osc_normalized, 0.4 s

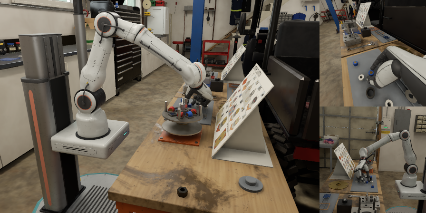R 511 233 23, -42 37 -83, 67 74 -1, 13, tips 21 42 177, 22 90 178, 9 62 105, -14 57 94, -30 55 84. Base. Camera 647 -954 419, -23 91 -33, 97 25 1

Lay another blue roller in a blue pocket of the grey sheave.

[-0.004, -0.003, -0.009, 0.000, 0.000, 0.000, 0.80, 0.000, 0.000, 0.000, 0.000, 0.000, 0.000, 0.000, 0.000, 0.000, 0.000, 0.000, 0.000, 0.000, 0.000, 0.000, 0.000, 0.000, 0.000]
